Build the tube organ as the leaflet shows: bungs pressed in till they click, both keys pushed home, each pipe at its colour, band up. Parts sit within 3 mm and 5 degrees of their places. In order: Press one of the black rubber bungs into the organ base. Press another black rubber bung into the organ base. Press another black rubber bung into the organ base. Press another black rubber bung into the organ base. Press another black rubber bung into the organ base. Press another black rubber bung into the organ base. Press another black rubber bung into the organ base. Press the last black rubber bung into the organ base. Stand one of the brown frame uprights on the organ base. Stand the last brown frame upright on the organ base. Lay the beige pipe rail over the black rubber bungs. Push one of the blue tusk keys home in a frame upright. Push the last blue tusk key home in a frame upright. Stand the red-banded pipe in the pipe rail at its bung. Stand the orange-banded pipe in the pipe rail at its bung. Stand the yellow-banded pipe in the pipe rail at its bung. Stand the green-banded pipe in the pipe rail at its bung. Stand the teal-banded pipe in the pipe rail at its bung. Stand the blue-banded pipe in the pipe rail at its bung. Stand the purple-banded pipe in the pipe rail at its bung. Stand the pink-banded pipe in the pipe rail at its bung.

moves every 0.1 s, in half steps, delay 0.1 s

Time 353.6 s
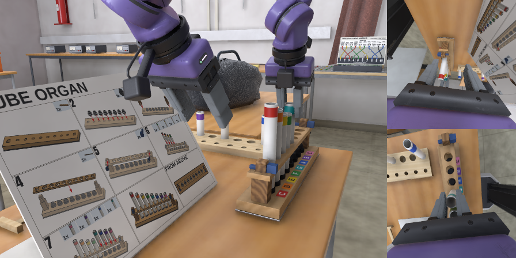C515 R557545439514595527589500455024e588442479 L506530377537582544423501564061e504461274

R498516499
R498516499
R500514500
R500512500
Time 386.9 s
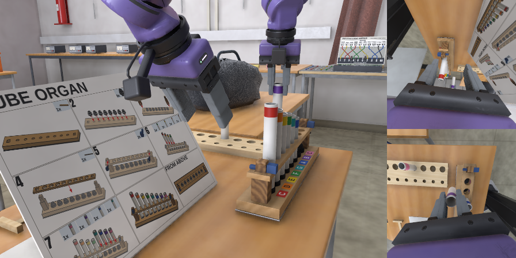C515 R557536463505598519595501470024e614438488 L506530377537582544423501564061e504460274

R557520452498516499500
R539528464498512499500
R522534479
R510532490
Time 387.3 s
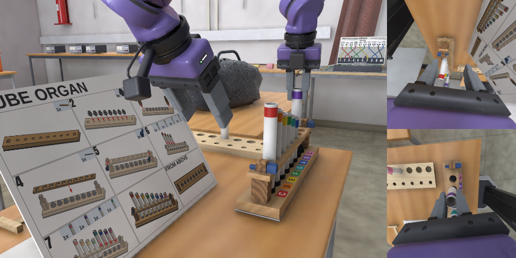C515 R566540455508598518592500462024e615439489 L506530377537582544423501564061e504461274

hold
R501512498
hold
hold
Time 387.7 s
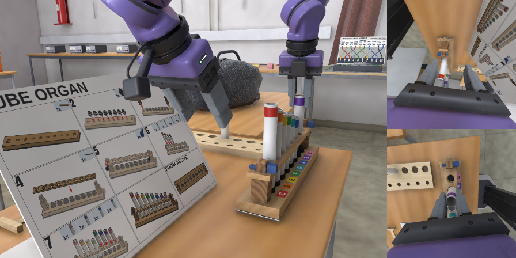C515 R567542454508598518592499461024e614440489 L506530377537582544423501564061e504461274

hold
R499500502
R495500504
hold
hold
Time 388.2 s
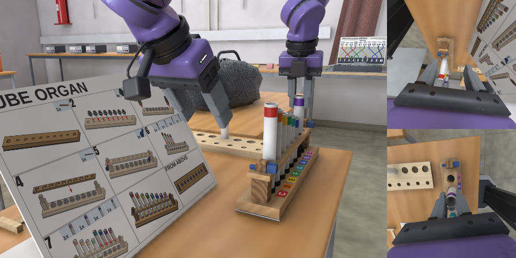C515 R566543455508598518592499461024e614440489 L506530377537582544423501564061e504461274

hold
R500502500
hold
hold
R500500500
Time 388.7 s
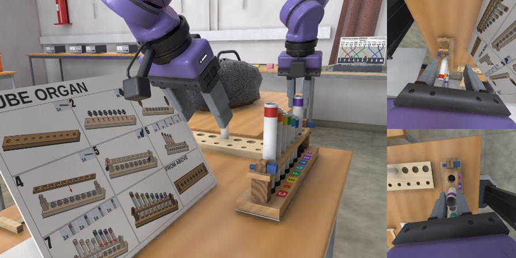C515 R566543455508598518592499461024e614440489 L506530377537582544423501564061e504461274

hold
hold
hold
R498500499
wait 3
R500502500
R500504500
R500506500
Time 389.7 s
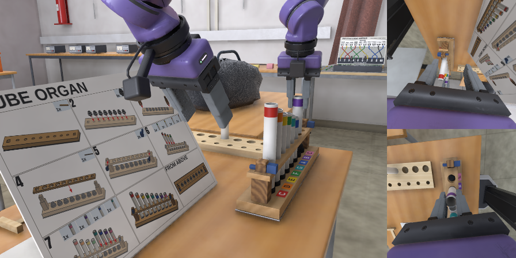C515 R566543455508598518592499461024e613440489 L506530377537582544423501564061e504461274

R500508500
R500510500
R502512501
R502514501
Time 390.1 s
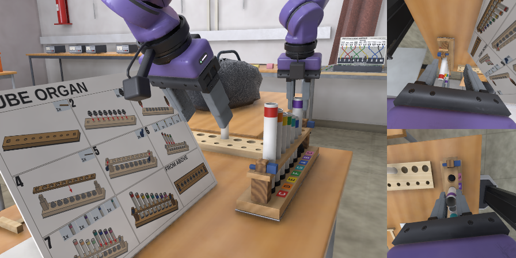C515 R566544455508598518592499461024e613441489 L506530377537582544423501564061e504461274

R502514501
R502516501
R500516500
R500516500
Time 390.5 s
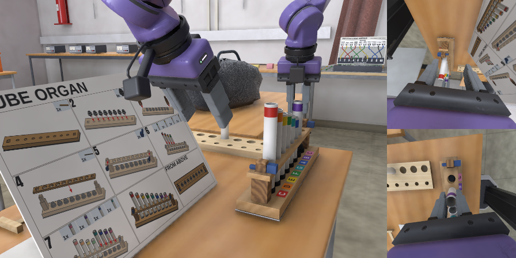C515 R566546455508598518592499461024e612442489 L506530377537582544423501564061e504461274

R498516499
R501516498
R501516498
R500514500
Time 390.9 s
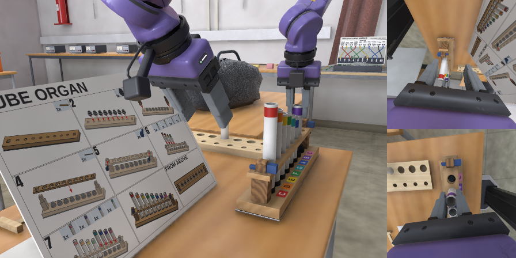C515 R566549455508598518592499461024e610444489 L506530377537582544423501564061e504461274

R500514500
R500514500
R500514500
R498512499
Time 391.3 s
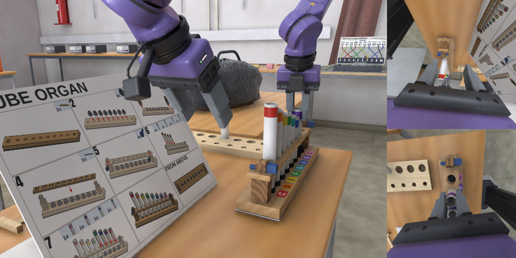C515 R566551455508598518592499461024e609445489 L506530377537582544423501564061e504461274

R498512499
R501510498
R501510498
R503510499
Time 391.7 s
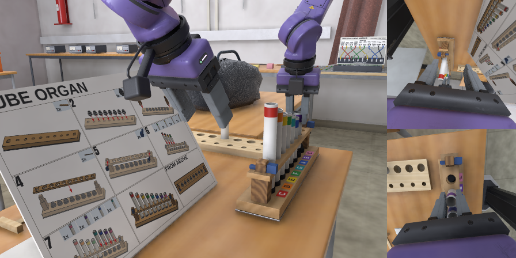C515 R566553455508598518592499461024e608446489 L506530377537582544423501564061e504461274

R501508498
R501508498
R501510498
R500512500
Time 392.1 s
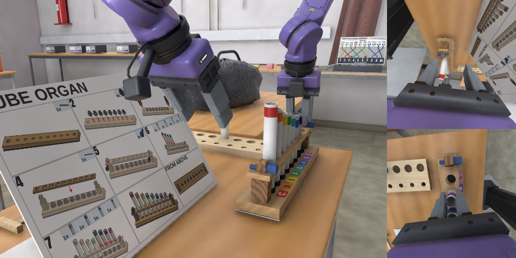C515 R566554454508598518592500461024e607447489 L506530377537582544423500564061e504461274

R500516500
R500500500500500500500
hold
R500488500500500500500
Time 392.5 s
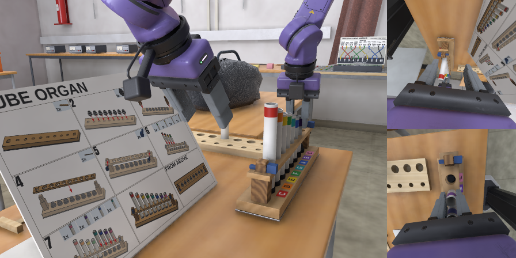C515 R566556454508598518592500461024e607448489 L506530377537582544423501564061e504461274

hold
hold
hold
hold
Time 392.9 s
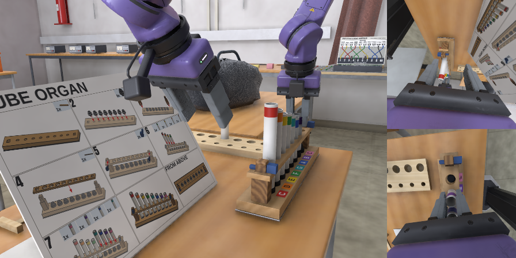C515 R566554454508598518592500461024e607447489 L506530377537582544423501564061e504461274

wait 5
R502498501
hold
hold
R502500501
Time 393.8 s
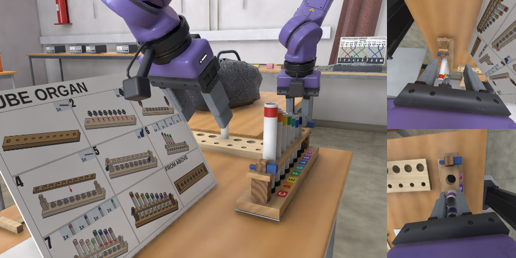C515 R566554455508598518592500461024e608447489 L506530377537582544423501564061e504461274

R500502500
R500504500
R500506500
R499508502
hold
R502508501
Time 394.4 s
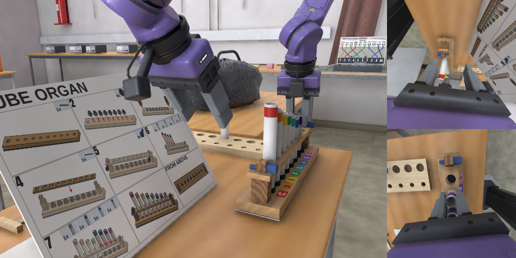C515 R566554454508598518592500461024e607447489 L506530377537582544423501564061e504461274

R502506501
R502506501
R502506501
R502506501
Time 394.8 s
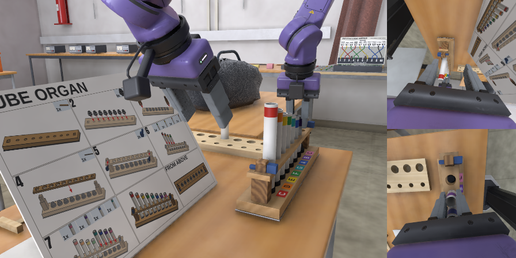C515 R566555455508598518592500461024e607448489 L506530377537582544423501564061e504461274

R502506501
R502506501
R502506501
R502508501
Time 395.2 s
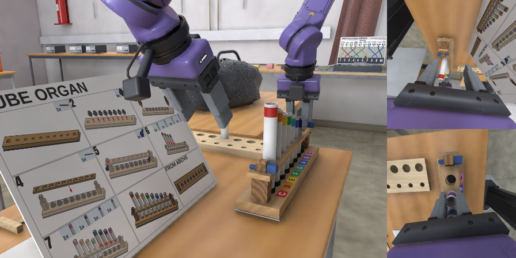C515 R566556455508598518592500461024e607448489 L506530377537582544423501564061e504461274

R502508501
R502510501
R502512501
hold
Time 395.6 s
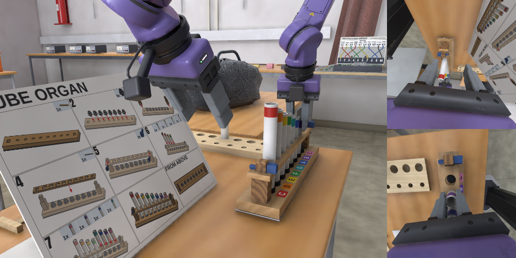C515 R566556455508598518592500461024e607448489 L506530377537582544423500564061e504461274

R499500502
R501500503
hold
hold
hold
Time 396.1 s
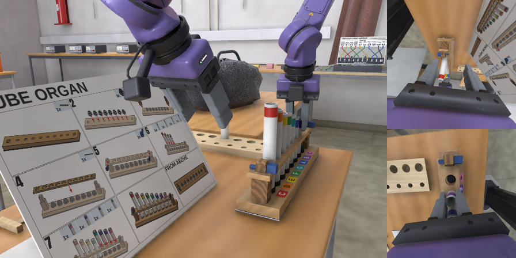C515 R566556455508598518592499461024e607448489 L506530377537582544423501564061e504461274

hold
hold
hold
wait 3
R502500501500500500514
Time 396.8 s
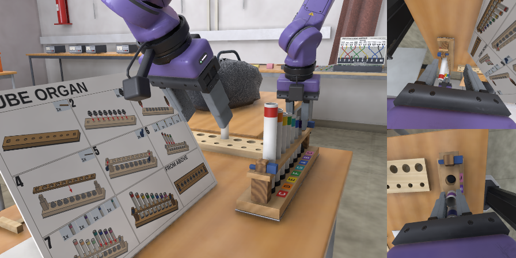C515 R566556455508598518592500461024e607448489 L506530377537582544423501564061e504461274

R502500501500500500510
hold
hold
R499498497
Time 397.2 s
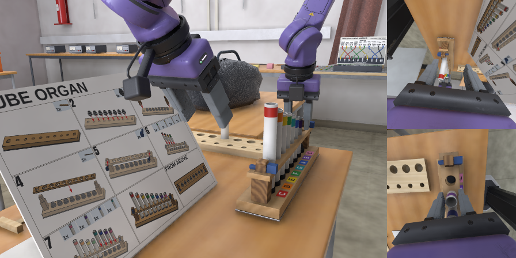C515 R566556455508598517592500461034e607448490 L506530377537582544423501564061e504461274

R499488497
R499474497
R498456499
R495444504
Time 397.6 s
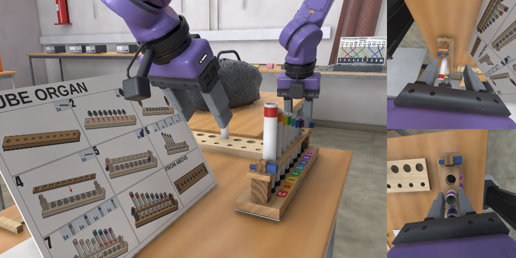C515 R566554455508598518592500461034e608447489 L506530377537582544423501564061e504461274

R482440522497498501500
R467448541496496502500
R448466564493496503500
R437482578491496503505
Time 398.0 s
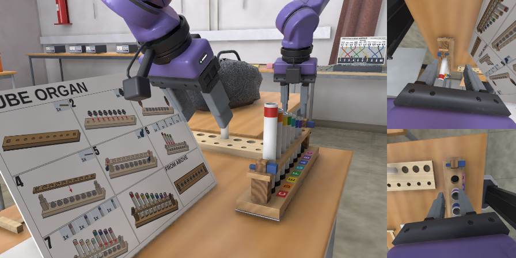C515 R563546458507598516593500462034e612443490 L506530377537582544423501564061e504461274

R428494586491494503500
R427502588489494505500
R424508589489494505500
R421512589489494505500
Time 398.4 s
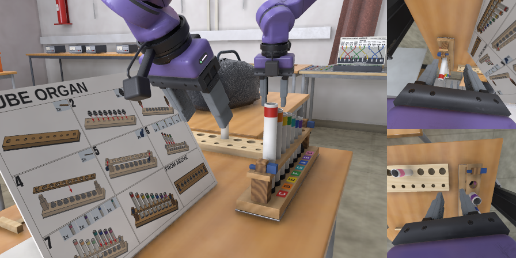C515 R552545470505599511594499465039e614444490 L506530377537582544423501564061e504461274

R420516588491494506500
R420518588491494506500
R421520586491494506500
R421520586492496504505
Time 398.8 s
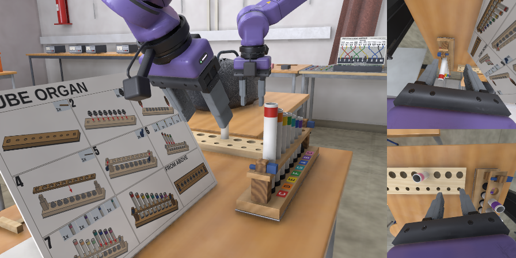C515 R540547484503600506595499468039e610448490 L506530377537582544423501564061e504461274

R423522583492496504500
R428524576492496504500
R438528562494496505500
R453532547
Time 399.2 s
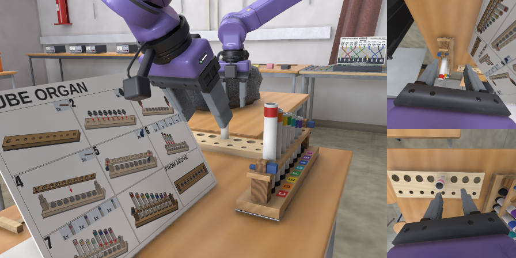C515 R529551496501600501595499470044e602454489 L506530377537582544423501564061e504461274

R472534530498498503500
R487532518499500502503
R495522507
hold
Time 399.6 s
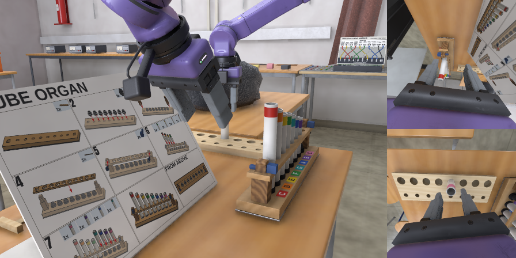C515 R524556501500600499596500471047e597460487 L506530377537582544423501564061e504461274

R500504500502500501495
hold
hold
hold
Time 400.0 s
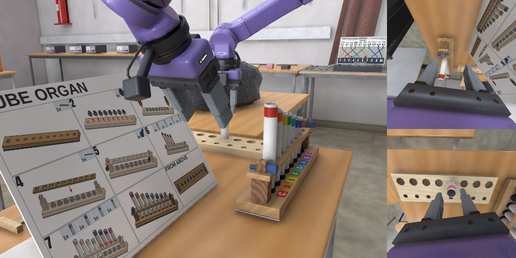C515 R524557501500600500596500471042e596461487 L506530377537582544423501564061e504461274

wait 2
R502504501500500500503
R502508501500500500497
R502516501
R500520500498498499500
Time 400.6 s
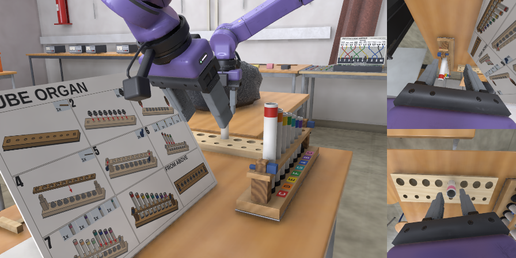C515 R524557501500600500596500471039e596461487 L506530377537582544423501564061e504461274

R500526500
R500530500
R500530500500500500500
R501528498500500500503
